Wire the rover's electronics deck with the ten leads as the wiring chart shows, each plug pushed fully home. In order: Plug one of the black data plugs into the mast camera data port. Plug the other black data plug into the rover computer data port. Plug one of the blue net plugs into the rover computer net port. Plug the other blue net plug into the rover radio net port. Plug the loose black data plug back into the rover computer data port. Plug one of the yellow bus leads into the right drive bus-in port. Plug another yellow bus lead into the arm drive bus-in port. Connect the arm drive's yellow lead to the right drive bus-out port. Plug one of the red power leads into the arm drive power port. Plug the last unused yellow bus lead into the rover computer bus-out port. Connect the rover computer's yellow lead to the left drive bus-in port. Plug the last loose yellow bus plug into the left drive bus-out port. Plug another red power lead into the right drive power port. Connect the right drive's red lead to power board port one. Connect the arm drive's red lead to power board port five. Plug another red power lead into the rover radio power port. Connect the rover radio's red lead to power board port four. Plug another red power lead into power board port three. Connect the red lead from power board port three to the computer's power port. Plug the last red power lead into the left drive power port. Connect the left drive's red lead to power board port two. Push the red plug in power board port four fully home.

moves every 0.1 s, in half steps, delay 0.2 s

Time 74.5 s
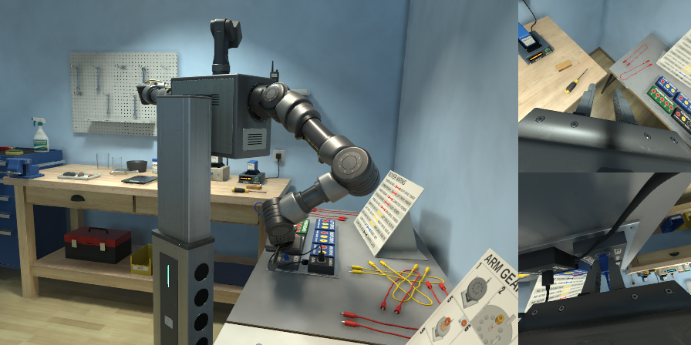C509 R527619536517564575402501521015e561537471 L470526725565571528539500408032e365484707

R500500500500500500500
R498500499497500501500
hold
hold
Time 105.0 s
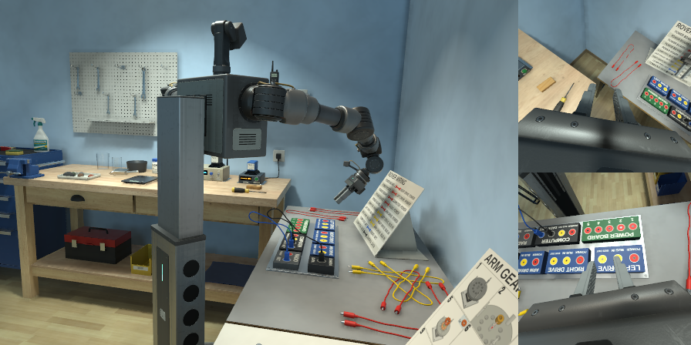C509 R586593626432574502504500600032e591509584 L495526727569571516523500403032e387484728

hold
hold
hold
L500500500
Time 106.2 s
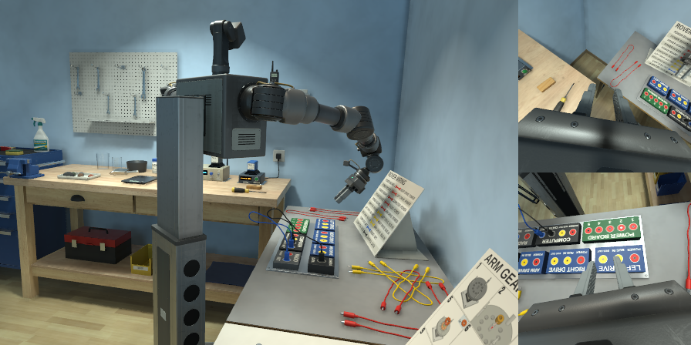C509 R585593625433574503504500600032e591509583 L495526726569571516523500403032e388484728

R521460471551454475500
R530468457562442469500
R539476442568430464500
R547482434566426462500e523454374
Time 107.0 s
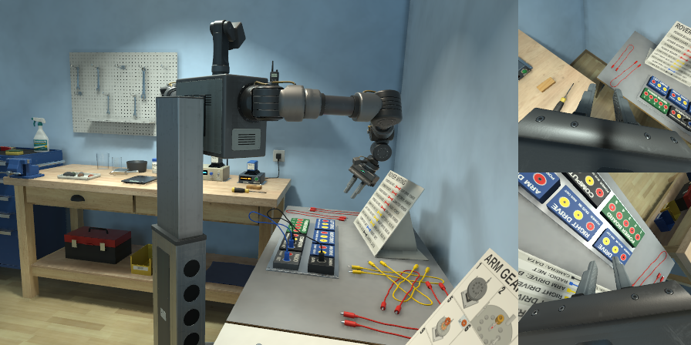C509 R596583611455587518436454562028e603495546 L494526726569571516522500403032e388484728

R554492411546418446500
R554492413541418444500e475484383
R554492413536418439500e467488387
R551494414533418435500e460504384
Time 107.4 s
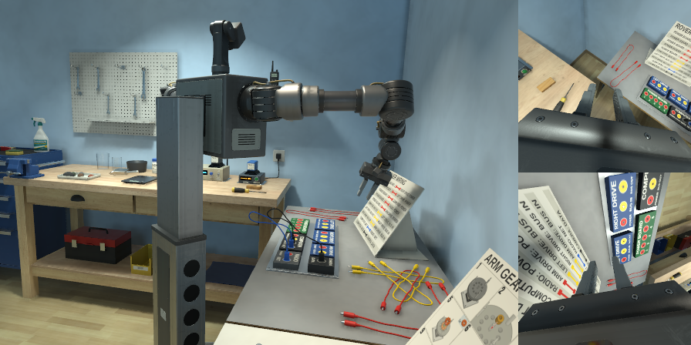C509 R606581595473591530405470505028e601490522 L494526726569571516522500403032e388484728

R549498413529418434500e454516384
R550502412524420432500
R552502412519420428500
R556502414515422427500
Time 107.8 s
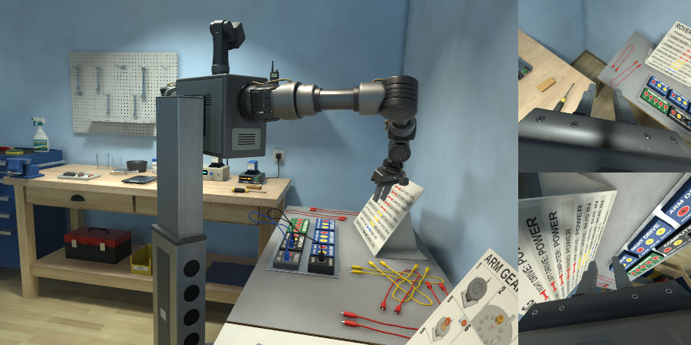C509 R617580576494590543418520446028e591491495 L494526726569571516522500403032e388484728

R556504412510424423500
R556508414506426422500
R553514415503426418500
R550522418499428417500
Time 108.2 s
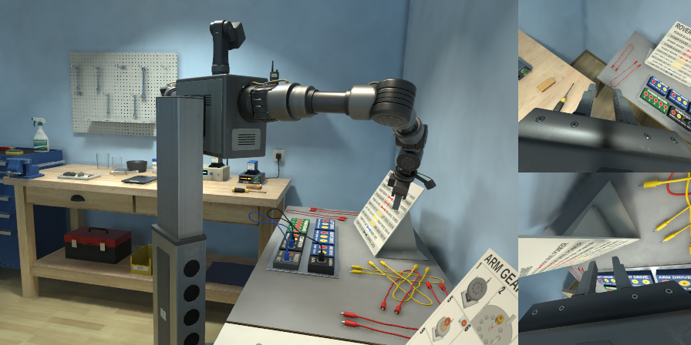C509 R626580562509585552465551422028e583494482 L494526726569571516522500403032e388484728

R549528422494432413500
R548534428491436412500
R545546439488440413500
R538560452486446419500e515528518 Le499500502
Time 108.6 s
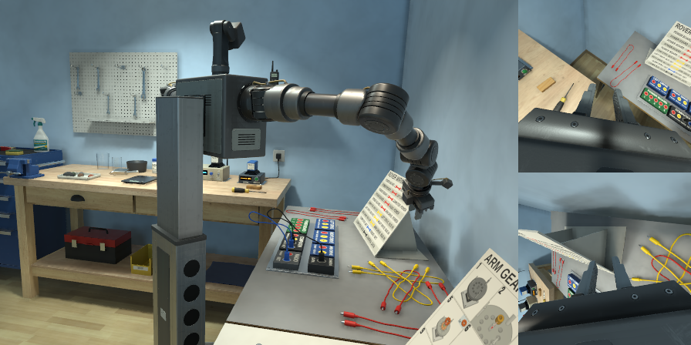C509 R636584546526575561533552421028e574498472 L494525726569571516522500403032e388484728

R526578467486458431500e530546536
R515598480489468445500e534570548
R507604492494480464500
R501600496496490480500
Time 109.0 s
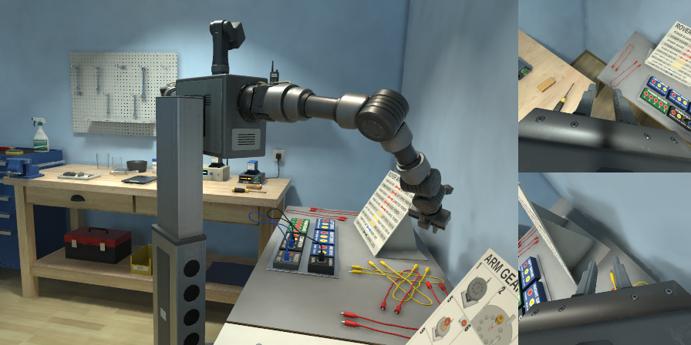C509 R644594536540563567577516438028e576503474 L494526726569571516522500403032e388484728

R500572500499496491500
R496544501
hold
hold
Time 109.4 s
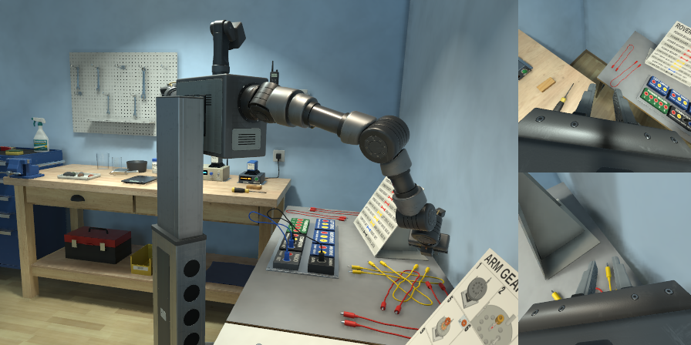C509 R645612534544558569584500446028e581518483 L495526726569571516522500403032e388484728

hold
R500502500
hold
R503504503
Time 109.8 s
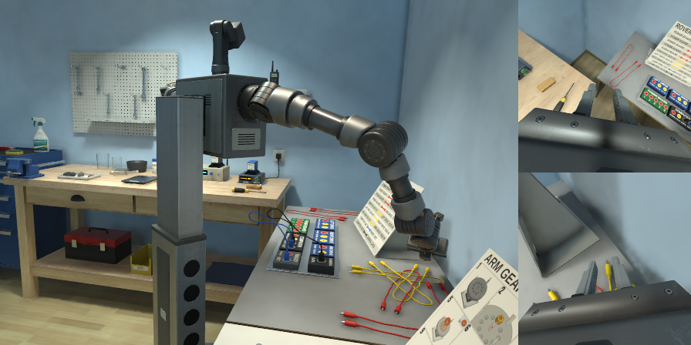C509 R645614534544558569584500446028e581520484 L494526726569571516522500403032e388484728

R507510511
R509524516
R507540515
R505550510
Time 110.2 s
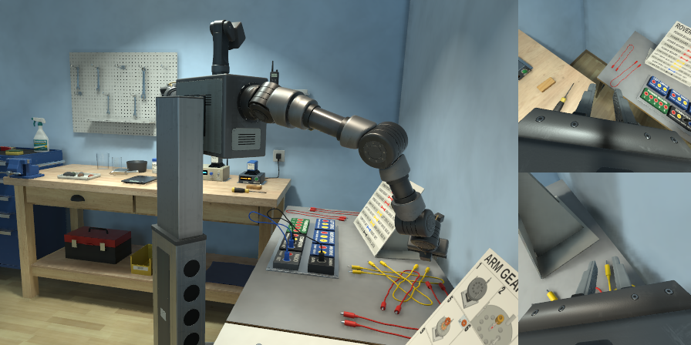C509 R645615535544558569584500446028e581521485 L494526726569571516522500403032e388484728

R501552504
R499546502501500498500
R500534500
R499520502
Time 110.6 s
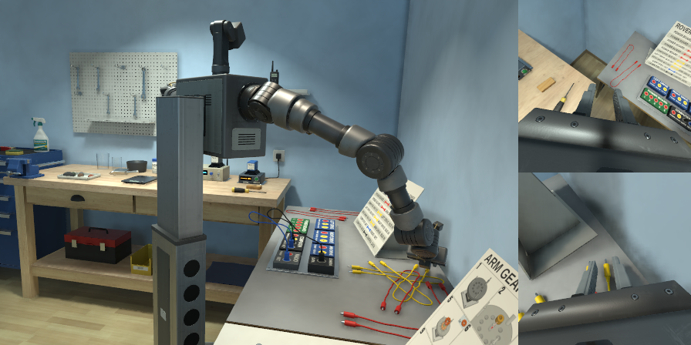C509 R646623537543558569584500446028e581530491 L495526726569571516522500403032e388484728

R500508500
hold
hold
hold
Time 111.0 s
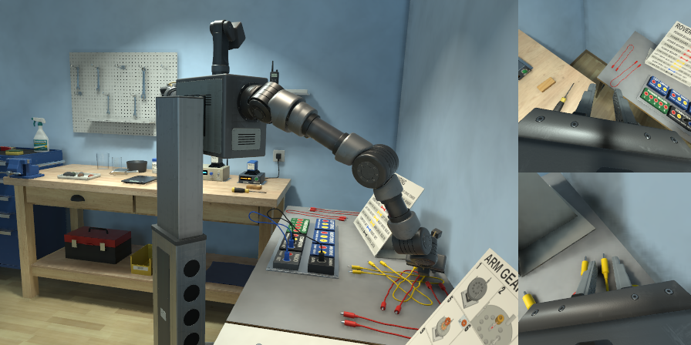C509 R646628537544557569585500447028e580536494 L494525726569571516522500403032e388484728

R500502500499500502472
hold
hold
hold
hold
